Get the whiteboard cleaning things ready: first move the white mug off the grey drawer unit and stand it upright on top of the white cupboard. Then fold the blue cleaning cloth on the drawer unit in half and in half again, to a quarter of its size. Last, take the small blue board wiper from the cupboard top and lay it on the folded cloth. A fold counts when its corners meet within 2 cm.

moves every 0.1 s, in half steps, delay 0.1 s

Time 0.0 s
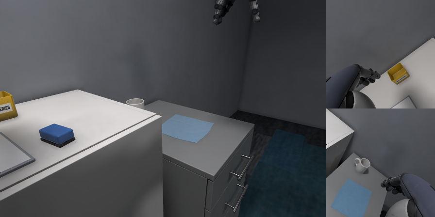C521 R552498407500600500421500561096t515488623i521606624m504606625r487607622l472604602e632488358 L428484331500600500579500438096t515512623i521394624m504394625r487393622l472396602e445477246

hold
Re498510508
Re494524519
Re489534527
R500500500e490532524
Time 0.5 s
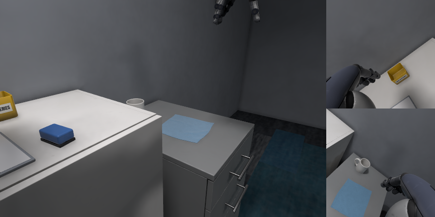C521 R552498407500600500421500561096t515488623i521606624m504606625r487607622l472604602e631490360 L428484331500600500579500439096t515512623i521394624m504394625r487393622l472396602e445477247

Re489528522
R496510501
R487528506501502502500
R479550512502506503500
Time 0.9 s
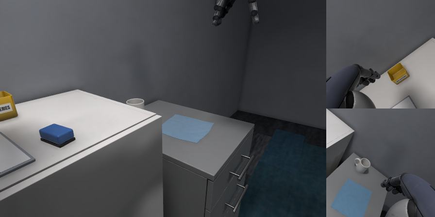C521 R551501408499600500421499562096t515488623i521606624m504606625r487607622l472604602e629498366 L428483331500600500579500438096t515512623i521394624m504394625r487393622l472396602e445477247

R470568516504508502500
R464582518504508502500
R460590520505510504500
R459592521505510507500e462614533
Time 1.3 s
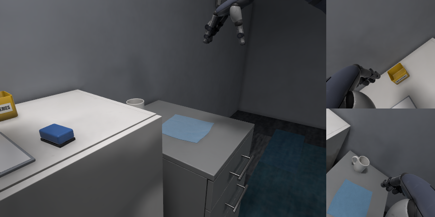C521 R544515412498600503425496566096t515488623i521606624m504606625r487607622l472604602e628508369 L428484331500600500579500439096t515512623i521394624m504394625r487393622l472396602e445477247

R459592521505510507500e461606525
R460594523505510504500
R457590522505510504500
R451586524505510504500
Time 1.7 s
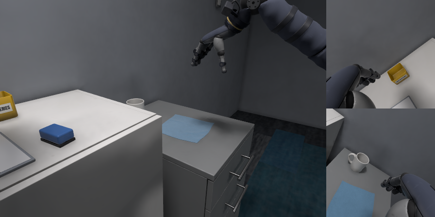C521 R535536417494600506431491572096t515488623i521606624m504606625r487607622l472604602e621529374 L428484331500600500579500439096t515512623i521394624m504394625r487393622l472396602e445477247

R443580530506510505500e470538509
R436570537505508504500e445558516
R428560540504504502500
R420548543502502503500
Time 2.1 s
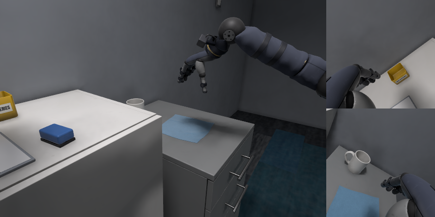C521 R522553424492599510436487576096t515488623i521606624m504606625r487607622l472604602e613539376 L428484331500600500579500439096t515512623i521394624m504394625r487393622l472396602e445477247

R414538545
R411526547
R410518550502500499500
R410516550
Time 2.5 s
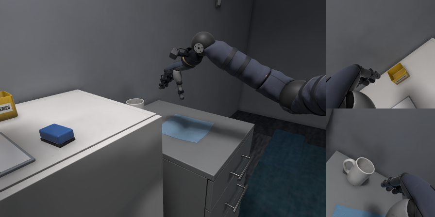C521 R501561435491599510436487576096t515488623i521606624m504606625r487607622l472604602e586550381 L428484331500600500579500439096t515512623i521394624m504394625r487393622l472396602e445477247

R410514550
R410512550
R410512550
R415514549
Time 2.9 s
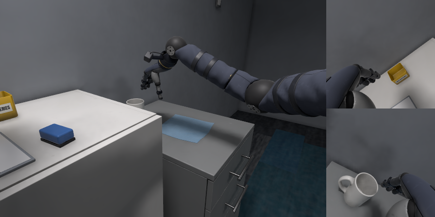C521 R481564446492599510436487576096t515488623i521606624m504606625r487607622l472604602e562548381 L428484331500600500579500439096t515512623i521394624m504394625r487393622l472396602e445477247

R423512546
R439508535
R457504525
R477502516
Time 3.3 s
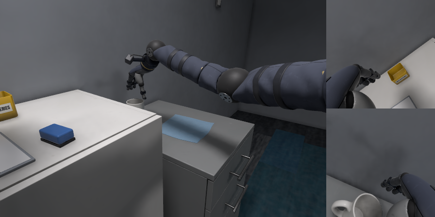C521 R467567454492599510436487576096t515488623i521606624m504606625r487607622l472604602e544538378 L428484331500600500579500439096t515512623i521394624m504394625r487393622l472396602e445477247

R493500507
hold
hold
hold
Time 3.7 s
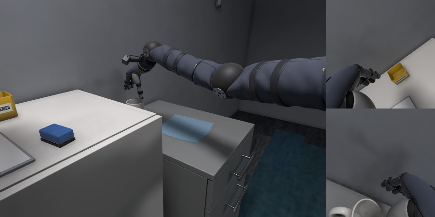C521 R466567455491599511436486576096t515488623i521606624m504606625r487607622l472604602e542537377 L428484331500600500579500439096t515512623i521394624m504394625r487393622l472396602e445477247

hold
R501514502
R501530502
R500540500
R498546501
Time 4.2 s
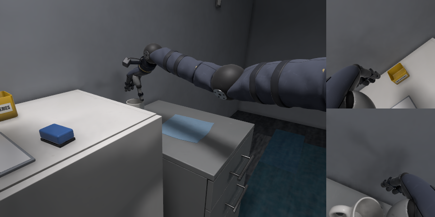C521 R466570455491599511436486576096t515488623i521606624m504606625r487607622l472604602e543538377 L428484331500600500579500439096t515512623i521394624m504394625r487393622l472396602e445477247

R500548500
R499546498
R498540501
R498530501
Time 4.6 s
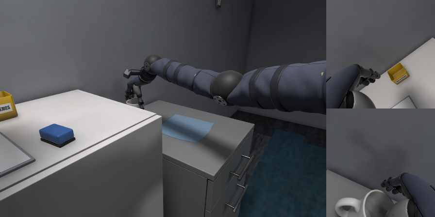C521 R466581455491599511436486576096t515488623i521606624m504606625r487607622l472604602e542542375 L428484331500600500579500439096t515512623i521394624m504394625r487393622l472396602e445477247

R500516500
hold
hold
Rt500504501i500496501m500496500r500496500l500497502
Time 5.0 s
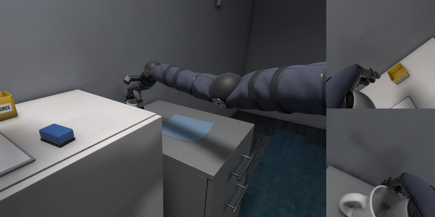C521 R465584455491599511436486576096t515488623i521606624m504606625r487607622l472604602e541543375 L428484331500600500579500439096t515512623i521394624m504394625r487393622l472396602e445477247

Rm500495500r500495500
Rt500504501i500493501m500495500r500495500l500497502
Rt500507500i500494500m500495500r500495500l500496502
Rt500506500i500495500m500495500r500495500
Rt500505500i500496500m500495500r500495500l500497501
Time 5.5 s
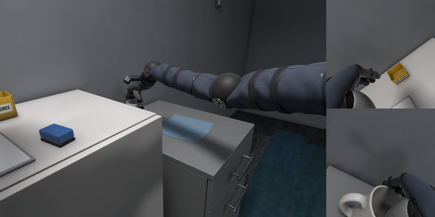C521 R465584455491599511436486576090t515494624i521597626m504600625r488600622l472600605e541543375 L428484331500600500579500439096t515512623i521394624m504394625r487393622l472396602e445477247

Rt500505500i500495500m500495500r500495500
Rt500506500m500495500r500495500l501500500
Rt500505500i500501500m500495500r500495500l501494503
Rt499500500m500495500r500495500l500485504
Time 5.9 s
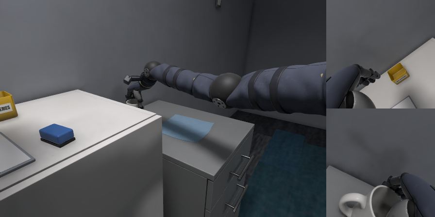C521 R465584455491599511436486576076t515501624i521592625m504593625r488593622l472598606e541543375 L428484331500600500579500439096t515512623i521394624m504394625r487393622l472396602e445477247

Rm500495500r500495500l500497501
Rt500512501i500493501m500498500l500499500
Rt501525500i500487501m500496500l500502500
Rt502534497i500484500m500493499
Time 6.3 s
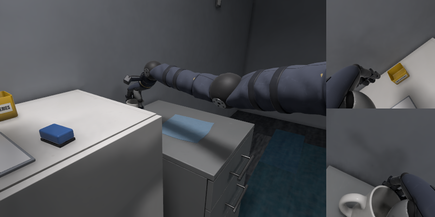C521 R465584455491599511436486576074t515502625i521592626m504591625r488587622l472590608e541543375 L428484331500600500579500439096t515512623i521394624m504394625r487393622l472396602e445477247

R500496500t502532497m500492499 L499500498
R502482499 L493502486
R503460498i499487500m500491499r500496500 L484504470
R505430497 L471508447
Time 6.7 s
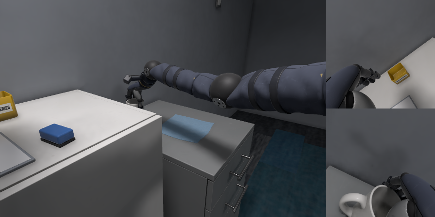C521 R466582455492599510436487576071t515504625i522590625m504591625r488587622l472589609e543543376 L427484329500600500579500439096t515512623i521394624m504394625r487393622l472396602e443478244

R505406494 L462510431
R507394493 L457512420
R507390493 L454512415e471520423
R507390493r500499500 L452514414e476520419
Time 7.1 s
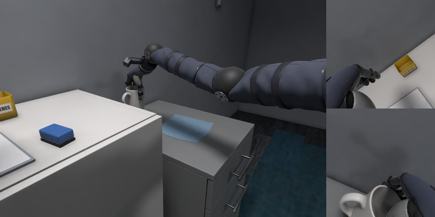C521 R467566454491599511436486576071t516504625i521590625m504591625r487586622l472589609e544538378 L420486317500600500579500439096t515512623i521394624m504394625r487393622l472396602e437481233

R509392492 L454512415
R510398493 L457512420
R508408494e498444504 L462510431
R504430495 L471508447
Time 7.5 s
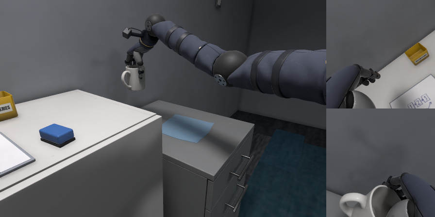C521 R469543453491599511436486576071t516504625i521590625m504591625r487587622l472589609e543528379 L409489298500600500579500438096t515512623i521394624m504394625r487393622l472396602e433486217

R503452498t500530497r501497500 L482506464
R502476499 L491504484
L498500497
hold
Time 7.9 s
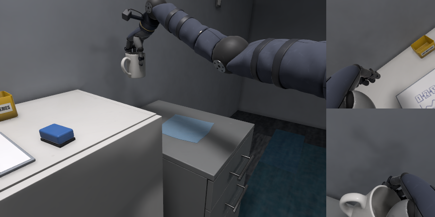C521 R469532452491599511436486576071t515504625i521590625m504591625r488586622l472589609e542520379 L405491290500600500579500438096t515512623i521394624m504394625r487393622l472396602e432489210

L502498499
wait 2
R501496497
L501498497
hold
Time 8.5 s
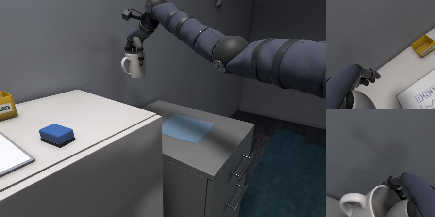C521 R469532452491599511436486576071t515504625i521590625m504591625r488586622l472589609e542520379 L405491290500600500579500439096t515512623i521394624m504394625r487393622l472396602e432489210

hold
L502500499
hold
R496496491
R486496476
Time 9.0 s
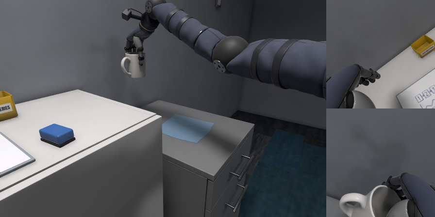C521 R469532452491599511436486576071t515504625i521590625m504591625r488586622l472589609e543520379 L405490290500600500579500439096t515512623i521394624m504394625r487393622l472396602e432489210

R473496453
R461496432
R451496419
R447494410
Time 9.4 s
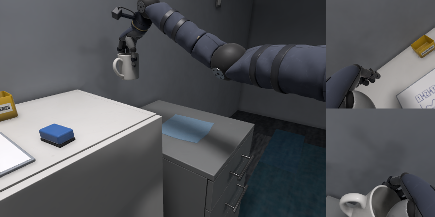C521 R462532440491599511436486576071t515504625i521590625m504591625r488586622l472589609e542525379 L405490290500600500579500439096t515512623i521394624m504394625r487393622l472396602e432489210

R446494408
R445496407
R445496409
R445496409
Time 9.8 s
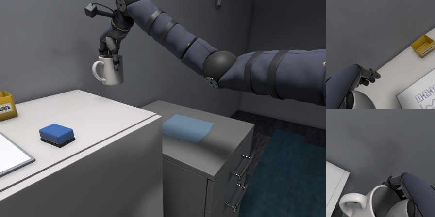C521 R449531418491599511436486576071t515504625i521590625m504591625r488586622l472589609e534530374 L405490290500600500579500439096t515512623i521394624m504394625r487393622l472396602e432489210

R446494408
R445496407e461494471
R450498413
R455506424
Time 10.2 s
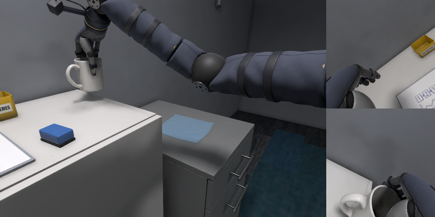C521 R438531400491599511436486576071t515504625i521590625m504591625r488586622l472589609e527530369 L405490290500600500579500439096t515512623i521394624m504394625r487393622l472396602e432489210

R468518447
R485532474
R498536494
R503528501
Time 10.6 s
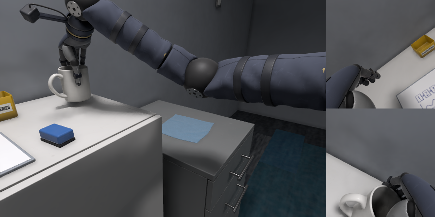C521 R432536391492599511436486576071t515504625i521590625m504591625r488586622l472589609e522532364 L405491290500600500579500439096t515512623i521394624m504394625r487393622l472396602e432489210

R503518501t500515499i499494500m501496500r500499500
Rt501500500i500499500m500499500r500499500
Rt500499500i500501500m500501500r500502500l500502500
Rt500498500i500502500m500503500r500503500l500503499
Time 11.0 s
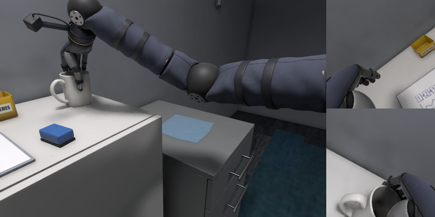C521 R433539391491599511436486576075t515502625i521591625m504592625r487587622l472590609e523535365 L405490290500600500579500439096t515512623i521394624m504394625r487393622l472396602e432489210

Rt500497500i500504500m500504500r500504500l500504499
Rt500492500i500508500m500508500r500512500l500510496
Rt500487498i500514498m500512500r500517500
R500500500l500510495
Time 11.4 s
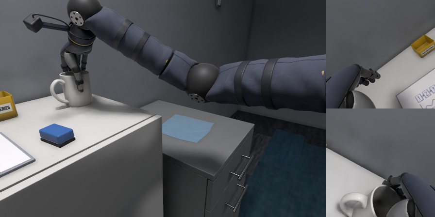C521 R433540391491599511436486576088t515496625i521599625m504599625r487597622l472597606e523535365 L405490290500600500579500439096t515512623i521394624m504394625r487393622l472396602e432489210

Rt500494499i500505499
Ri500500501
hold
hold
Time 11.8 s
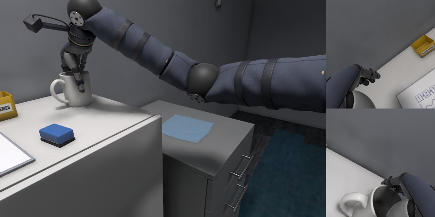C521 R433540391491599511436486576096t515487623i521607624m504606625r487606622l472604602e523535365 L405490290500600500579500439096t515512623i521394624m504394625r487393622l472396602e432489210

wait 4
Ri499502499
hold
hold
hold
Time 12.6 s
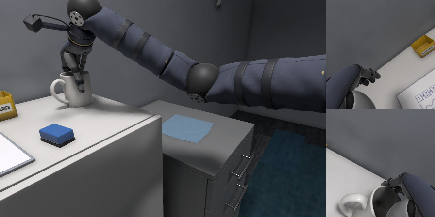C521 R433540391491599511436486576096t515488623i520604625m504606625r487606622l472604602e523535364 L405490290500600500579500439096t515512623i521394624m504394625r487393622l472396602e432489210

hold
Ri501503499
Ri501504499
hold
Ri500501500
Ri500499500
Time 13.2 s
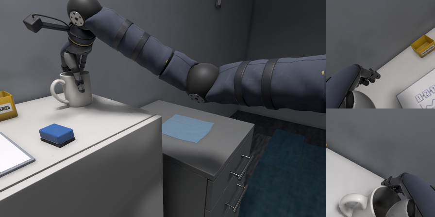C521 R433540391491599511436486576096t515488623i521607624m504606625r487606622l472604602e523535364 L405490290500600500579500439096t515512623i521394624m504394625r487393622l472396602e432489210

hold
hold
hold
hold
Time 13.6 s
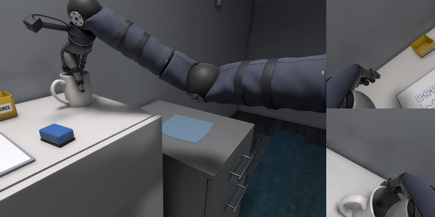C521 R433540391491599511436486576096t515488623i521603625m504606625r487606622l472604602e523535365 L405490290500600500579500439096t515512623i521394624m504394625r487393622l472396602e432489210

Ri500504498
R500490500i500505498
R500472500
R503446501t500508501i500502499m500491500r500492500l500494503
R510424500t500512501m500487500r500488500l500491505
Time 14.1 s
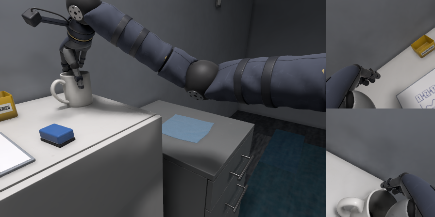C521 R433536391491599511436486576096t515488623i521603625m504606625r487606622l472604602e522533364 L405490290500600500579500439096t515512623i521394624m504394625r487393622l472396602e432489210

R533434506499504498500t500513501i500501500m500487500r500489500
R572472516496508498500t500513500m500488500r500489500l500494503
R598506525493510497500t500513500m500488500r500488500l500492503
R604520528492510496500t500513500m500488500r500488500l500490502e568534545
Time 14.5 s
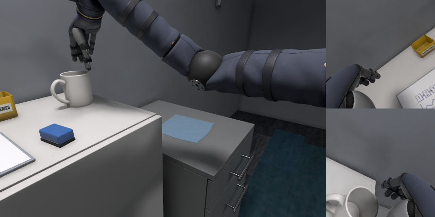C521 R446526394493599509440489579073t515507624i521604625m504586625r487588622l472592608e528531370 L405490290500600500579500439096t515512623i521394624m504394625r487393622l472396602e432489210

R603522526494510495500t500512500m500488500r500488500l501489501
R604524523494510495500t500510500m500488500r500488500l500488500
R604528523493510493500t500509500m500488500r500488500l500489500
R602532524493512493500t500508500m500495500r500495500l500489500
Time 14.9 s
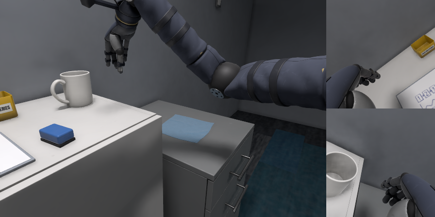C521 R466530398496600505445493583054t515519624i521604625m504573625r487574622l472578609e540536376 L405490290500600500579500439096t515512623i521394624m504394625r487393622l472396602e432489210

R599540524492512496500t500507500m500496500r500495500l500496500e594518530
R596546523494512495500t500503499i500494502r500509500l500509500e616502534
R594554523495512496500t499500500i500496501m500498500r500497500l500498500e621494528
R589560519496514498500t500501500i500489500l500496500e614508514
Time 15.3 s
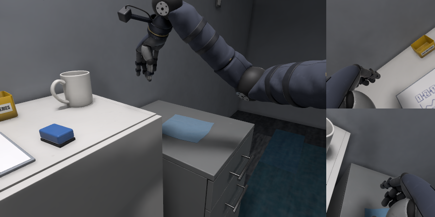C521 R490541404500600501454499589042t515526624i521599626m504567625r487573622l472577610e567540384 L405490290500600500579500439096t515512623i521394624m504394625r487393622l472396602e432489210

R585566517497514499500i500493499r500494500l500496499e602520500
R579570519500514500500t500501500i500494498r500498500l500497500e596520492
R575576516500514500500i500492499
R572578516499516498500i500488500
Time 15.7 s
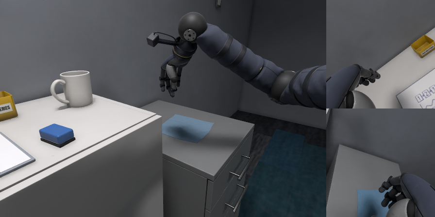C521 R506554407500600500462499593036t515527624i521590625m504567625r487567622l472570609e584544383 L405490290500600500579500439096t515512623i521394624m504394625r487393622l472396602e432489210

R571580514499516498500i500487500
R569582515500514500500i500488500
R561582514500512500500i500488500
R548582510500510500500t500504499i500499500m500498500
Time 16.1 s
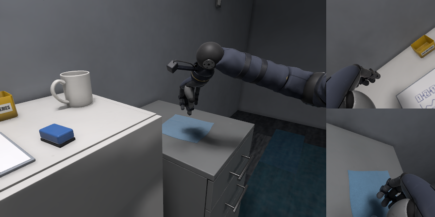C521 R521572411500600500473500596028t515527624i521574625m504567625r487567622l472569610e604544379 L405490290500600500579500439096t515512623i521394624m504394625r487393622l472396602e432489210

R532572507500506500500t501516496i500496499m500496499
R514554503t500501500i500499500m500499500
R503534501t501505498i500492499m500499499
R500514500t500491502i500496500m500503500
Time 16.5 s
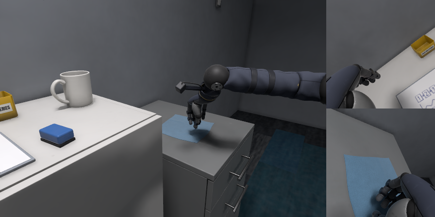C521 R526586412500600500477500597017t515535623i521570625m504564625r487567622l472569610e613542376 L405490290500600500579500439096t515512623i521394624m504394625r487393622l472396602e432489210

Rm500502501
Rm500502501
hold
R500500500
hold
R500502500
hold
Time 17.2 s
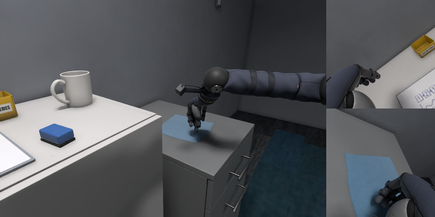C521 R527587412500600500477500597024t515528624i521566625m504566625r487567622l472569610e613543375 L405490290500600500579500439096t515512623i521394624m504394625r487393622l472396602e432489210

R501500502
hold
hold
R501516497506502501500i500502500r500499500
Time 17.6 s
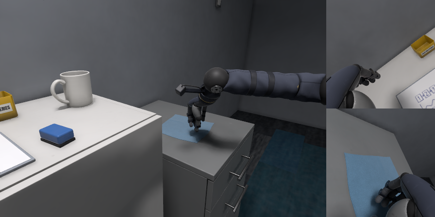C521 R527588412500600500477500597024t515528624i521566625m504566625r487567622l472569610e613543375 L405490290500600500579500439096t515512623i521394624m504394625r487393622l472396602e432489210

R502534496511502502500i500500501
R502540496511500502500m500499500
R502536496509500503500
R501528497
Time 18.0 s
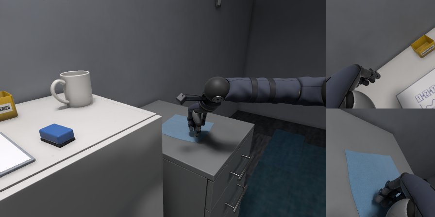C521 R527593412499600506477494597024t515528624i521567626m504566625r487566622l472569610e614544374 L405490290500600500579500439096t515512623i521394624m504394625r487393622l472396602e432489210

R502520499
R500516500
R500516500
hold
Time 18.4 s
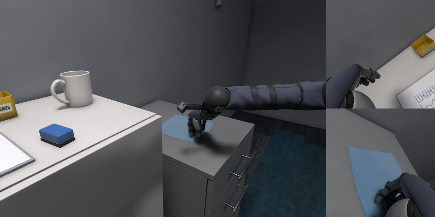C521 R527598412498600508477492597023t515528624i521566626m504565625r487566622l472569610e614546373 L405490290500600500579500439096t515512623i521394624m504394625r487393622l472396602e432489210

hold
Ri500497499r500494500l500493500
Rt501504500i500495499m500498500r500493500
R503512501502500499500t501509498i500494498m500497499
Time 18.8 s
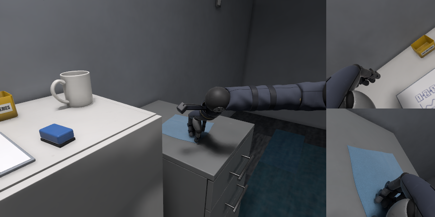C521 R527598412498600508477492597022t515528624i521564625m504565625r487563622l472565610e614546373 L405490290500600500579500439096t515512623i521394624m504394625r487393622l472396602e432489210

Rt501510498i500494499m500497499l501498500
Rt501508498i500496499m500497499r500498500l500498500
hold
R500506500i500498500m500498500r500498500l500498500
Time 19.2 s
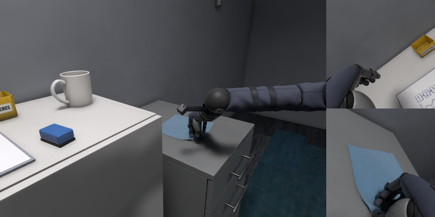C521 R527599412498600509477491597005t516540621i521558624m504562624r487559622l472561610e614546373 L405490290500600500579500439096t515512623i521394624m504394625r487393622l472396602e432489210

Ri500498500
R500504500t500500501m500498500l500498500
Rt500501501i500498500r500498500
Rt500502500m500498500l500498500
Ri500497500m500498500r500498500
Rt500502500i500496499m500498500r500498500l500498500
Rm500498500
Rt500503500r500498500l500498500
Rt500503499i500496499m500498500
Rt500504499i500495499r500498500l501498500
